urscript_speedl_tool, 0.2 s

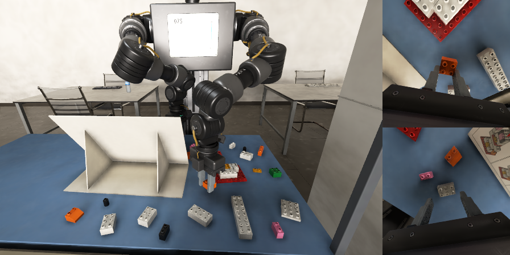R -70 363 774, 0 100 0, -60 0 -80, 62. L 40 392 461, 0 100 0, 61 0 -79, 31. Base. Camera 436, -1 38 92, 100 2 0

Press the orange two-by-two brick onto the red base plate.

speedl(in_tool([0.000, 0.000, 0.000, 0.00, 0.00, 0.00]), a=5) # right
rq_move(111) # right
speedl(in_tool([0.086, 0.015, -0.072, 0.02, 0.02, 0.43]), a=5) # left
rq_move(254) # left
set_base([0.000, 0.000, 0.00])
